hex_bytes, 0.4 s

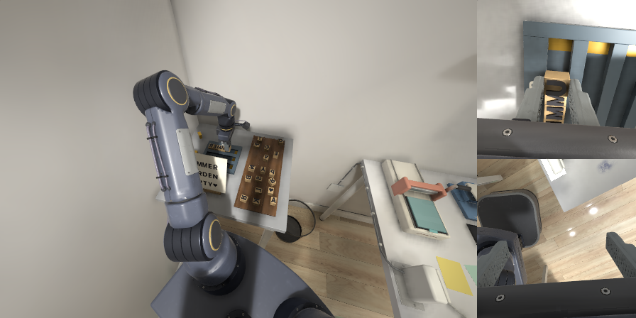R 530 249 -60, 0 100 0, 81 0 -59, 110. L -52 634 575, 0 100 0, -25 0 -97, 27. Base. Head 36 52. Camera 1483, 0 79 62, 100 0 0

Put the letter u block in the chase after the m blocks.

8008008008008008000007F2812874800800800CC5800800800800800
